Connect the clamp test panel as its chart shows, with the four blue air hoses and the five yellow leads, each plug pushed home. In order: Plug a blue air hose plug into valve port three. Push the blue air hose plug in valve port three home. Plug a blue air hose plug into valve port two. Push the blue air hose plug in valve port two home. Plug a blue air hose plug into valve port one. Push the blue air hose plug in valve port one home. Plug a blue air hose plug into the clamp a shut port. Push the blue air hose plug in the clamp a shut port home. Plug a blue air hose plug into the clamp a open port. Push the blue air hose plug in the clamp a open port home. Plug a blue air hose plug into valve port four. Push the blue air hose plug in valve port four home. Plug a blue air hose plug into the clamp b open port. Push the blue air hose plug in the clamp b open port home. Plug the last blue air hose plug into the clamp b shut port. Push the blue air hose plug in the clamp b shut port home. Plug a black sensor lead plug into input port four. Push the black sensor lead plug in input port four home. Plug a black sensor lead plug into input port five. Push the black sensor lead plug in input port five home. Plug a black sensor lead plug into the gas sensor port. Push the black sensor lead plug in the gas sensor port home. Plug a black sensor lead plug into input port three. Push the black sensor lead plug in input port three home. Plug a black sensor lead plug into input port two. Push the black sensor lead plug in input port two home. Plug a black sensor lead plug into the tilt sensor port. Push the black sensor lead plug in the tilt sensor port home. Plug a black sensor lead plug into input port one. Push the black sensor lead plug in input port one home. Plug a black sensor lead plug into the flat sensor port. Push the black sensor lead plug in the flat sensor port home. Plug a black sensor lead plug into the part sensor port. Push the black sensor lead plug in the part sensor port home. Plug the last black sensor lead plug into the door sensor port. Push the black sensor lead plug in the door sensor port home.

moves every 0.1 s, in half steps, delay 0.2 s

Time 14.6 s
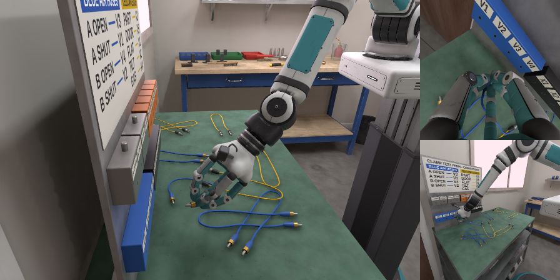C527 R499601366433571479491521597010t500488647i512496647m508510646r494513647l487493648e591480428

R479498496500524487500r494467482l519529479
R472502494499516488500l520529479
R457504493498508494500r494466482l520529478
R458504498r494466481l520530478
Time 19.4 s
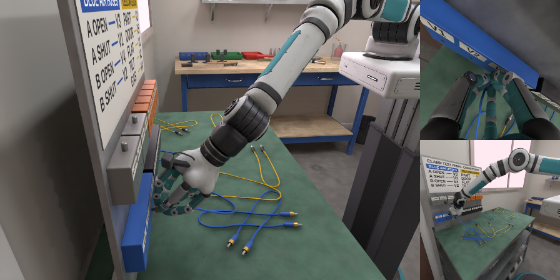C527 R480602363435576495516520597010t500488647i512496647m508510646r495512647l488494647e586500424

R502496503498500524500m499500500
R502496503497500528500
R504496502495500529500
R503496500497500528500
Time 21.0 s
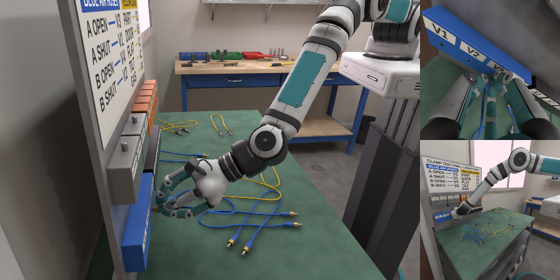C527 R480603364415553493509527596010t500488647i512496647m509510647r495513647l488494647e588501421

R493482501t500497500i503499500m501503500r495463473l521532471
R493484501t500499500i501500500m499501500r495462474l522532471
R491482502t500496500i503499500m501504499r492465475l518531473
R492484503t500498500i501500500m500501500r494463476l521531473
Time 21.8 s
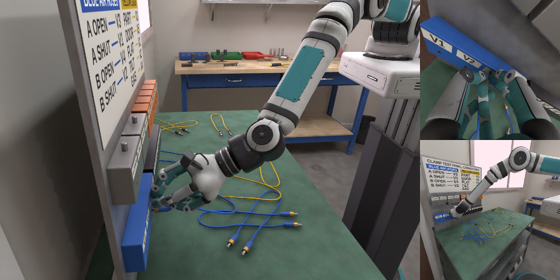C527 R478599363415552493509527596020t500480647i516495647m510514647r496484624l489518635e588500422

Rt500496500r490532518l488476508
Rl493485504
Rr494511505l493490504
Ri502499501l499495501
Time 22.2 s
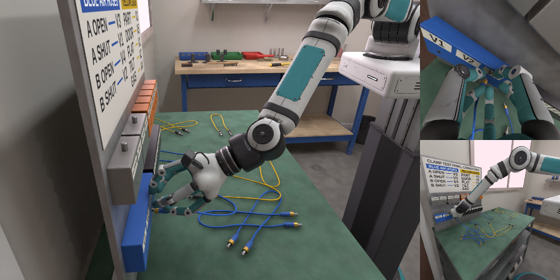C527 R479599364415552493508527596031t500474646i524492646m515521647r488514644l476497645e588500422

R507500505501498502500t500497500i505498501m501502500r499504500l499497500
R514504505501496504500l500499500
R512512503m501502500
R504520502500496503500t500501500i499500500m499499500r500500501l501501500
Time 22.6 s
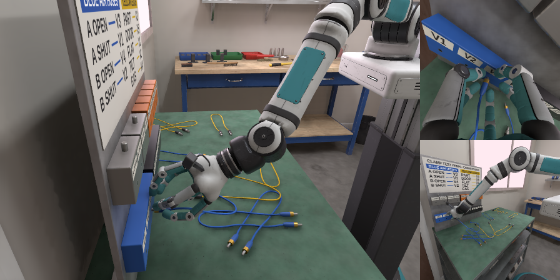C527 R479600363415551492507527596038t500472647i526492647m516522647r484522646l473491647e588500422

R501522502t500505500i495502500m497496500r502497500l504502500
R504514502r503496500l505502500
R504504502t500505500i495502500m497495500r503495500l505502500
Rt500505500i495502500m497495500r503496500l506502500
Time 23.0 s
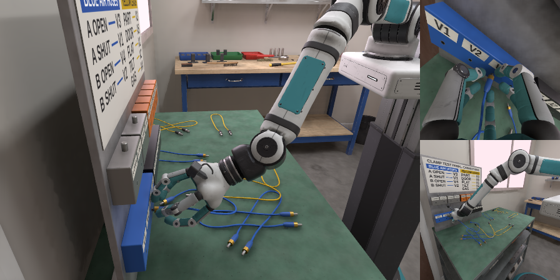C527 R480605363414550490505527596036t500474647i526492647m515521647r484522647l474492647e588503421

Rt500505500i495501500m497495500r503496500l506502500
Rt500505500i494501500m497495500r503496500l506502500
Rt500505500i494502500m496495500r503496500l506502500
Rt500505500i494502500m496495500r503496500l506502500
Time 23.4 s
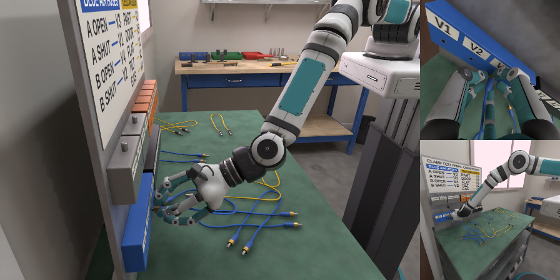C527 R480605363414550490505527596024t500480647i520494647m512516647r488517647l481494647e588503421

Rt500505500i494502499m496495499r504495499l506502499
Rt500505500i494502499m496495499r501499499l507502499
Rt500505500i494502499m499498499l501500499
Rt500505500i499500500m499499499
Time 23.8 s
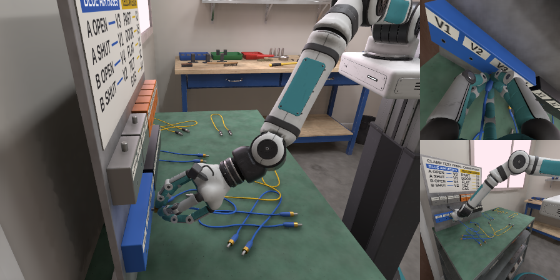C527 R480605363414550490505527596013t500486647i514495647m508511647r491513647l486495648e588503421

Rt500502499i497501499m497497498r502497499l505502498
Rt500511493i483505489m488484489r511485490l521507488
Rt500518486i474508480m483476479r517477481l530510479
R498498504t500519487i473508479m482475478r516477481l530510478
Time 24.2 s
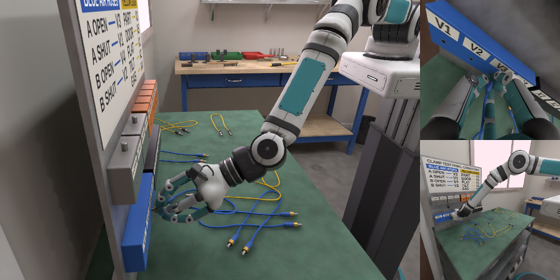C527 R480605363414550490505527596012t500489647i512496647m508511647r490514647l486495648e588503421

R495500504t500521485i470509476m480473475r517475478l532511475
R491502505t500523483i468510472m479471471r519473474l535512470
R488502504t500525482i466511470m478470469r520472472l536513468
R487504505
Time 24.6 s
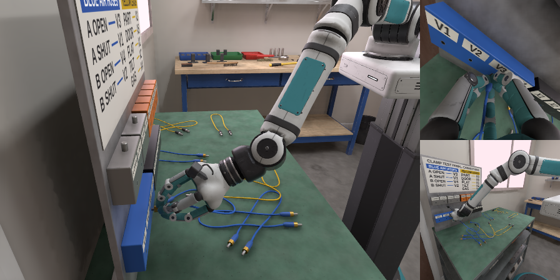C527 R480604363414549490504527596007t500490646i510497646m507509646r492512645l488496647e588503421

R484506505
R479506506
R479508506
R478508507
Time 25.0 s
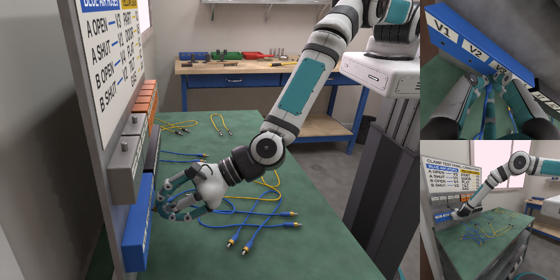C527 R479604363414549490504527596007t500490645i510497646m506509646r492512645l488496647e588504421

R478510507
hold
R478512507
hold
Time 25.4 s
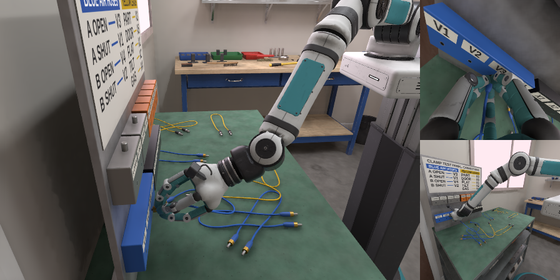C527 R479604363413549490504527596007t500491645i510497645m506509646r492512645l488496647e587505421

hold
R487508505
R491504505
R495502504
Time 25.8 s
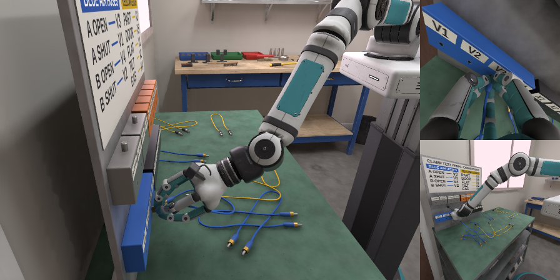C527 R479605363413549490504527596007t500491645i510497645m506509646r492512645l488496647e587506421

R498498504
R501498504
Rt500524482i467510471m479470470r520472473l536512469
Rt500516488i475508480m484478479r515478481l527509478
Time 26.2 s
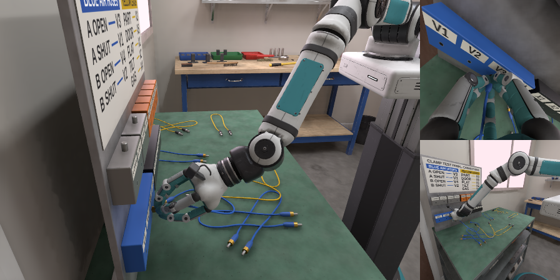C527 R479605363413549490504527596007t500490645i510497646m506509646r492512645l488496647e587504421

Rt500501496i494502494m496494493r505493494l508503492
Rt500490500i508497500m505506499r496504500l494498499
Rt500489502i510497501m506509501r495506501l492498500
Rt500489503i511497503m506509502r495506502l491499501
Rt500495502i507498502m504506502l494499501
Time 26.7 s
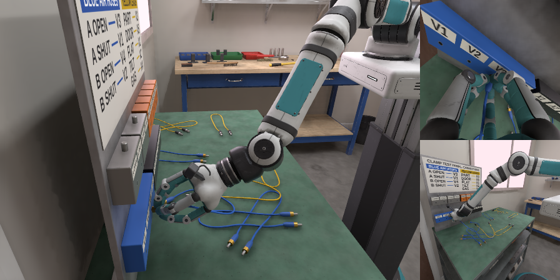C527 R478605363414549490504527596010t500487644i511496644m507510645r492512645l487495646e587504421

Rt500499500i502499501m501502501r499501501l498500501
R504496502t500499500i501499500m501501500r499501500l499499500
R510494503t500496500i504499500m503503500r497504500l496498500
R515492503t500495500i505499500m503504500l495498500
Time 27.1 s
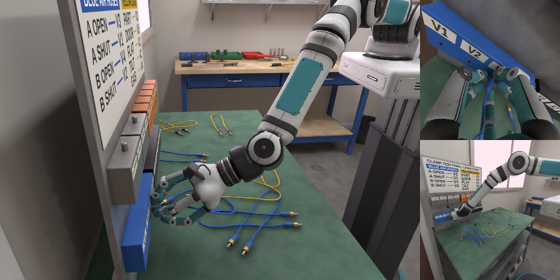C527 R479605363414550490505527596028t500478647i521493647m513518647r487518647l479493647e587504421

R512492503i504499500
hold
hold
hold
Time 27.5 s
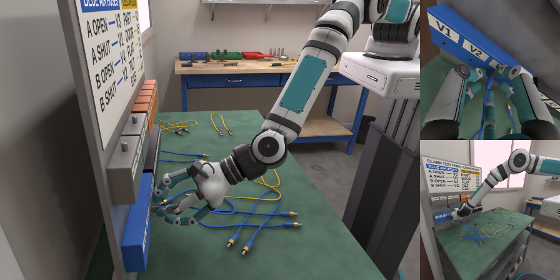C527 R481604363414550490505527596037t500473647i525492647m516521647r484521647l475492647e588502421

R502502503
R501506504t500502500i498500500m499498500r501499500l502501500
Rt500505500i495501500m497495500r503496500l505502500
R501500504t500505500l505502500
Rt500505500i495502500m496495500r503496500l506502500
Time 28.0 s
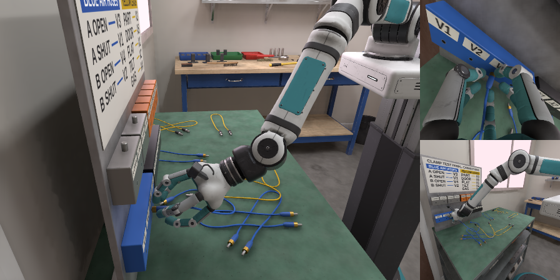C527 R480605363414550490505527596036t500474647i525492647m516521647r484521647l475492647e588503421

Rt500505500i495502500m496495500r503496500l506502500
Rt500505500i495502500m496495500r503496500l506502500
Rt500505500i494502500m496495500r503496500l506502500
Rt500506499i494502499m496495499r504495499l506502499
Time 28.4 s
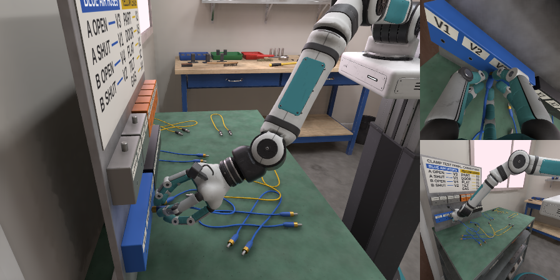C527 R480605364414550490505527596024t500480647i519494647m511516647r488517647l481494647e588503421

Rt500505499i494502499m496495499r504495499l506502499
Rt500505500i494502500m496495500r503496500l502501500
Rt500504500i499500500m499499500r500499500l501500499
Rt500509495i486505492m491488491r509488492l516505491
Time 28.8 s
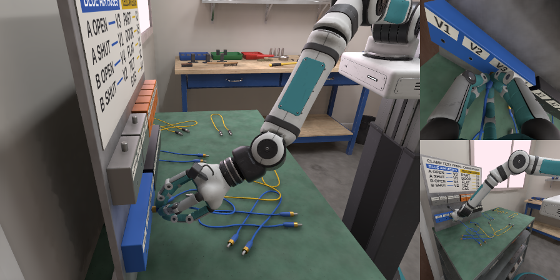C527 R480605364414550490505527596012t500486646i513496647m508511647r491512647l486495648e588503421

Rt500520487i472509479m483475478r518476480l531510479
Rt500521485i470510477m482474476r519474477l532510476
Rt500519488i473509480m483476479r517477480l529510479
hold
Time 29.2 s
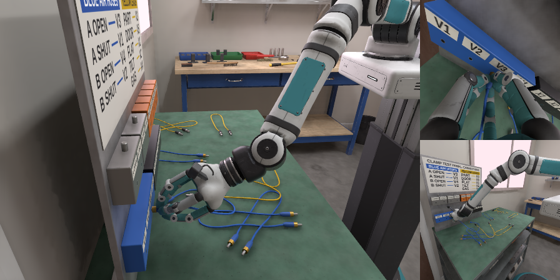C527 R480605364414550490505527596007t500489646i511496647m507509647r493511646l488496647e588503421

hold
R500500503
R497500502
R494500502t500521486i470510477m481474476r518475477l531511476
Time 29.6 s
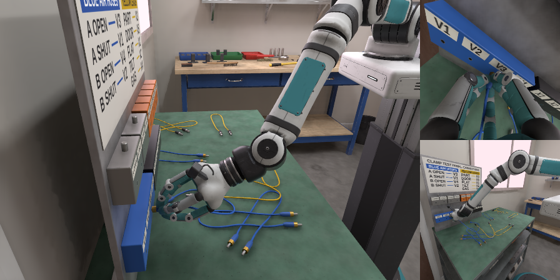C527 R480605364414550490505527596007t500489646i511496646m507509647r493511646l488496647e588503421

R491502505t500523483i468510473m479472472r520472473l534512471
R489504506t500525481i465511469m478470468r522470469l537512467
R487504505l537512468
R484506505
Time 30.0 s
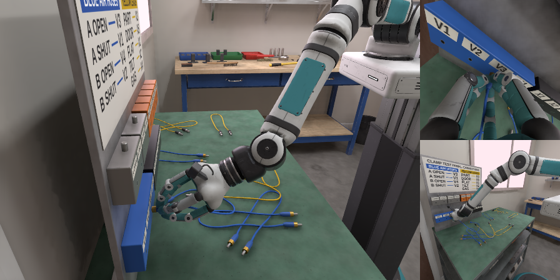C527 R480605363414549490504527596007t500489646i511497646m506509647r493511646l488496647e588504421

R482506506
R481508508
hold
R479510506
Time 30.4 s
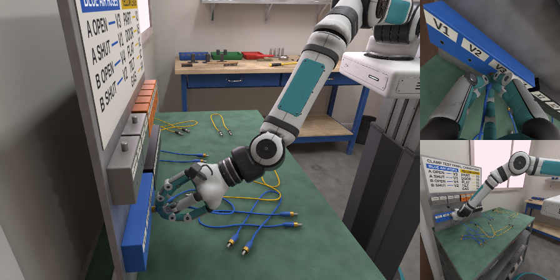C527 R479605363413549490504527596007t500490645i510497646m506509646r492511646l488496647e587505421

R479512506
hold
hold
R485508507
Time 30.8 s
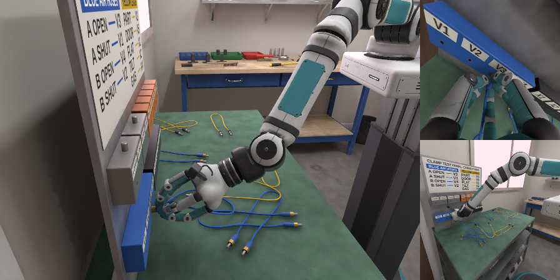C527 R479605363413549490504527596007t500490645i510497646m505509646r492511646l488496647e587505421

R492506506
R497502505
R501500504
R502500503
R504500505t500524482i466511470m479470469r521470470
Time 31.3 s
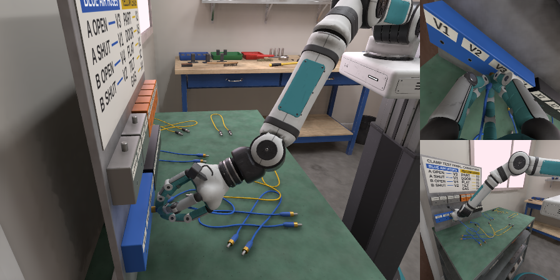C527 R479605363413549490504527596007t500490645i511497646m506509646r492511646l488496647e587504421

Rt500517488i474508479m484477479r516477479l528510478
Rt500502496i493502493m496494493r505493493l508503492
Rt500491501i507497500m505507500r496505500l494499499
Rt500490501i509497500m506509500r495507500l491498499
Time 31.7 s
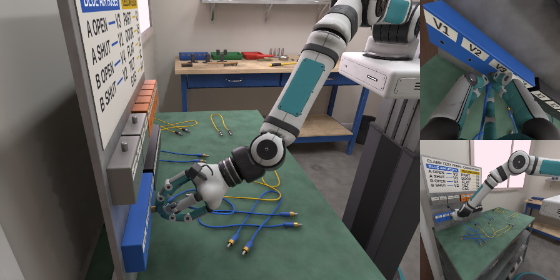C527 R480605364413549490504527596007t500489646i511497646m506509646r493511646l488496647e588504421

Rt500490502i510497501m507510501r494508501l491498500
Rt500495501m504506501r496505501l494499501
Rt500499500i503499501m501502501r499501501l498500501
Rt500498500i502499501m501501501r499502501l498499501
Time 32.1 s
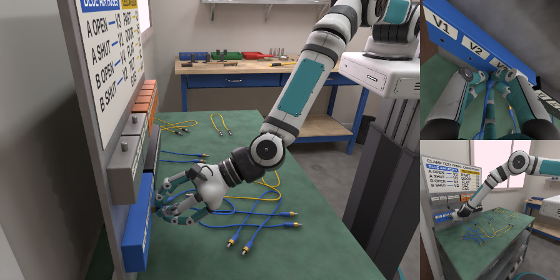C527 R480606364414550490505527596020t500481646i517494646m510514646r490515646l483494646e588503421

R507494502t500495500i504499500m503504500r497504500l496498500
R512490503i504499500
hold
hold
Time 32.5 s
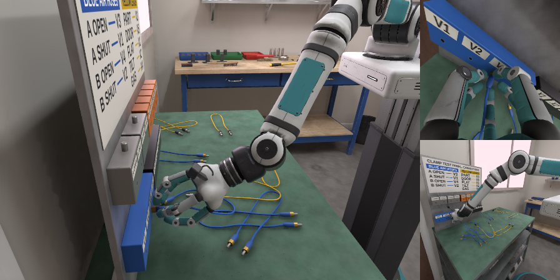C527 R480605364414550490505527596031t500476647i522492647m514519647r486519647l478493647e588503421

hold
hold
R521484504t500498500i502499500m501501500r499501500l498499500
R541472506t500495500i505498500m503504500r497504500l494498500
R565464508504496499500t500494500i506498500r497505500
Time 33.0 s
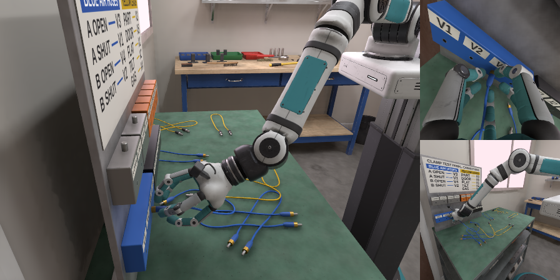C527 R481604364414550490505527596038t500473647i526492647m516522646r484522646l475492646e588502421

R581464510511488494500t500496500m503504500r497504500
R584464513517476489500
R578470515523466484500i501500500
R571472516528462483500
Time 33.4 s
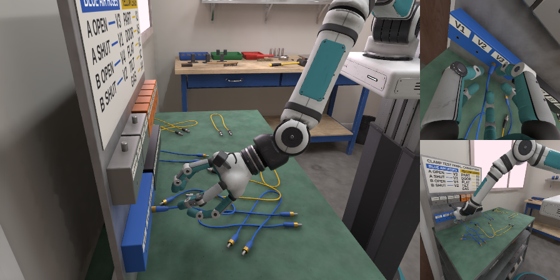C527 R494598365415552488501524597048t500467647i531490647m519526646r481526646l470490646e593488421

R567474514526460485500
R565476512525458486500
R563478512525458486500
R561476510525456486500
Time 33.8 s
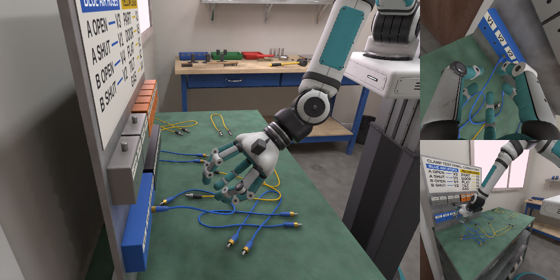C527 R510592367426563477476507597050t500467647i532490647m519527646r481527646l469490646e599471427

R562476508523456487500
R560476509523456490500
R557480508521456491500
R550482509517458492500
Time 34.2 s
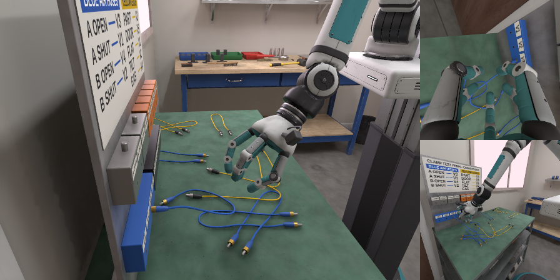C527 R524588369442575468446494584050t500467647i532490647m520527646r481527647l469490646e604460433

R543486510514462492500
R537488509511466494500
R535488506509470495500
R535490506508470497500
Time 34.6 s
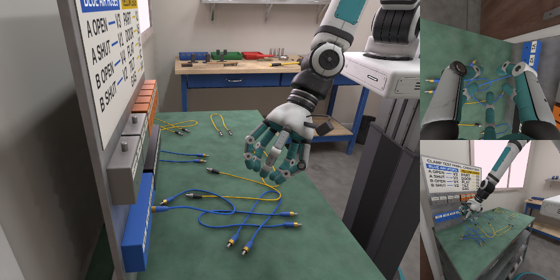C527 R535584370457582463423487562050t500467647i532490647m520527646r481527646l469490646e607453438

R533488507508470497500
R539486508508464497500
R549484510509456495500
R553482512508452494500
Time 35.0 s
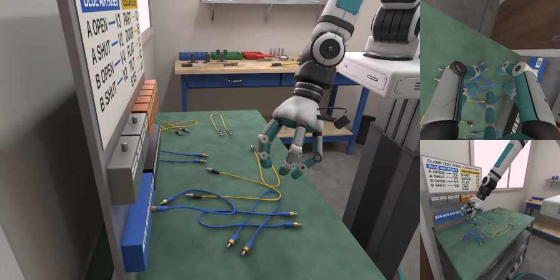C527 R542582370468586460410486542050t500467647i532490647m520527646r481527646l469490646e610450441

R552482515506452495500
R549482520506452495500
R548484526508450494500
R531496537509450493500
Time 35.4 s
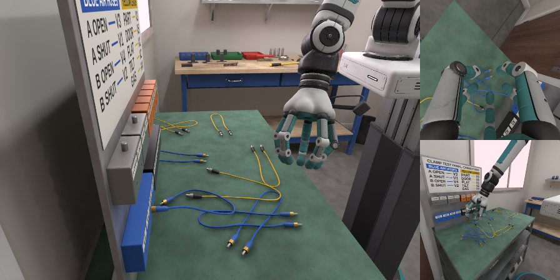C527 R553579372485589457401487508050t500467647i532490647m520527646r481527647l469490646e612446445

R509512547511452491500
R492536539511452489500
R483556524511452489500
R477564510510452490500
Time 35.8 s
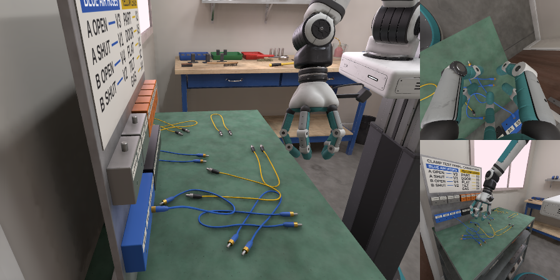C527 R560578380505592461405493471050t500467647i532490647m520527646r481527646l469490646e611446448

R477562506507452489500
R478560502505452491500
R479560499507452492500
R479566499505452493500
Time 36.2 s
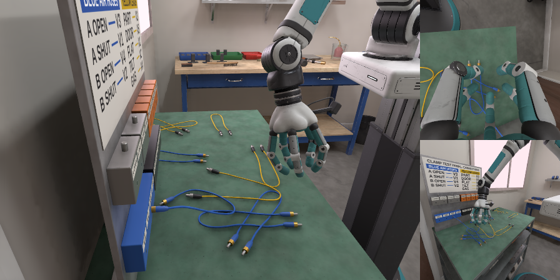C527 R556592383525593473422504438050t500467647i532490647m520527646r481527646l469490646e597459442

R480570498504452492500
R479572496502454493500
R479570496502460496500
R486548498502474499500
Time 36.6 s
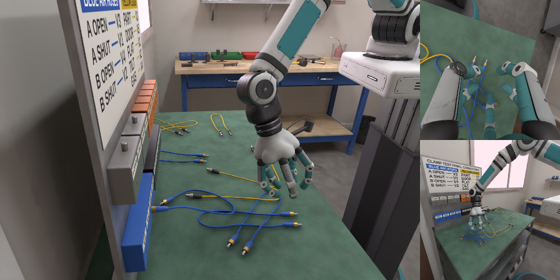C527 R551606383539592489450511414050t500467647i532490647m520527646r481527646l469490646e587479434

R494522499500488500500
R500504500500496500500
R502498503
hold
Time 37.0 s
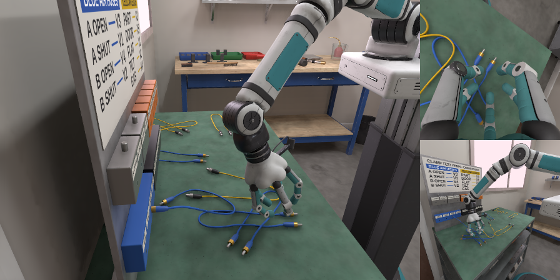C527 R548617382542591499470513406050t500467647i532490647m520527646r481527646l469490646e583493430

hold
hold
R528518501498502501500
R553538499500504503500
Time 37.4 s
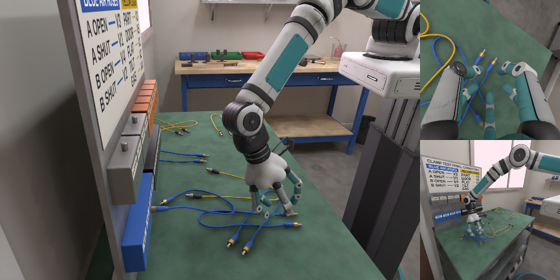C527 R548617382543590499470513406050t500467647i532490647m520527646r481527646l469490646e583494430

R554544498501504502500
R540538499500504500500
R528534503
R519526505t500502500i498500500m499499500r501499500l501501500
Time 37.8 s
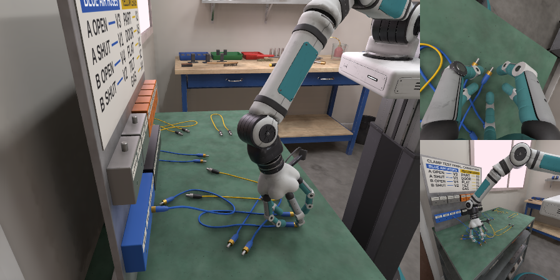C527 R557625381542591499468513406050t500467647i532490647m520527646r481527646l469490646e585494428

R512516503t500506500i495502500m497496500r503496500l504502500
R506508501t500509500i492503500m495493500r505493500l508503500
R504506502t500511500i490503500m494491500r506491500l510504500
R505506503t500511500i489504500m493491500r506491500l510504500
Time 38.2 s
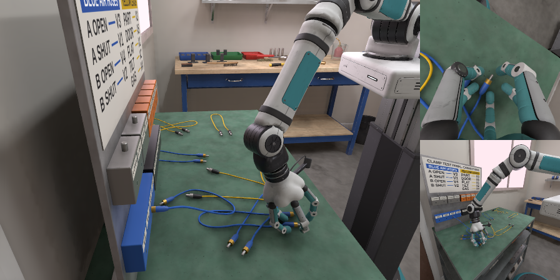C527 R560630382542591498467513407045t500471647i529491647m518525646r482525646l471490646e585496426

Rt500511500i488504500m493490500r506491501l510504501
R505504503t500506500i489503500m493491500r506491501l510504501
Rt500506499i494502499m497495499r497502500l497500500
Rt500501499m499499499r499498499l501502499
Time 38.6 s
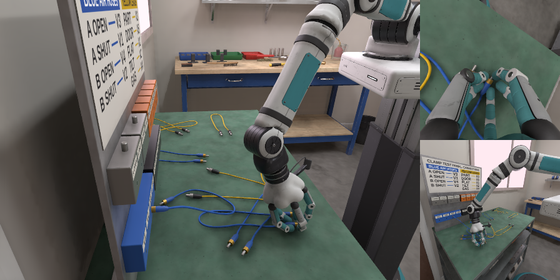C527 R560631382541591498467513407020t500484647i517495647m511515647r490516647l482493647e585496426

Rt500505497i493502495m496495496r503491495l508505495
R505498503t500510494i485505490m491488491r509483491l517508491
R505482503t500518488i475508481m485479482r516475481l527511481
R502466503t500520486i472509477m484477478r517471475l530514475
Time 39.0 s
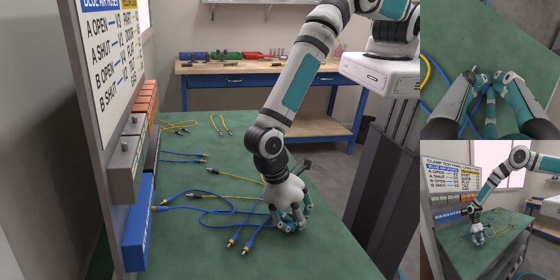C527 R560631382542591498467513407012t500488645i512496645m507510645r492515646l485492646e585497426

R501456502i472509476r516472475l529514475
R502460503t500517487i471509475m486479479
R501474502i472509476m486480480
Rt500516488i472509477r515474476l528515476
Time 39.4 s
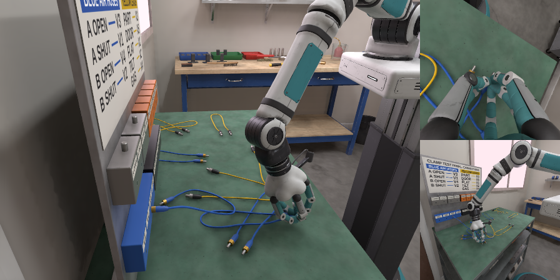C527 R560625382542591498467513407002t500493642i510497644m504506642r495512645l489492645e586492427

R502498503i473509477m487481481r515474477l527515477
hold
Rt500515489
Ri473508478
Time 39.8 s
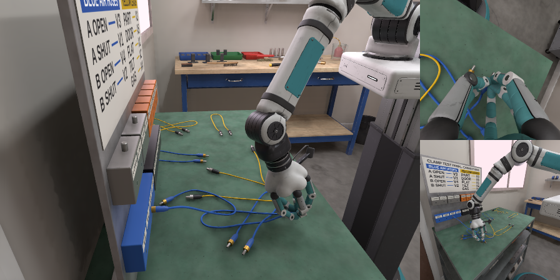C527 R560623382542591498467513407001t500493642i510497644m504506642r495512645l489492645e587490427

hold
Rm487481482
hold
R501498494500508500500l526514478
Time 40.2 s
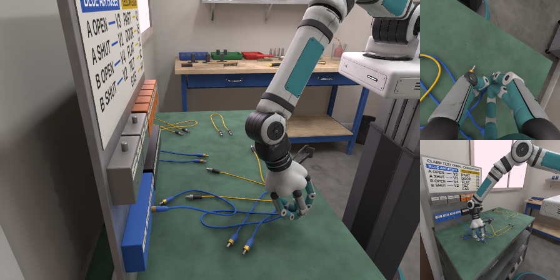C527 R560623382542591498467513407001t500493642i509497644m503506642r495512645l489492645e587490427

R500500480500522500500i474508478
R499500470498532501500
R499502470498536501500
R500502474500538500500t500498501i496501498m500500501r501493497l504506497
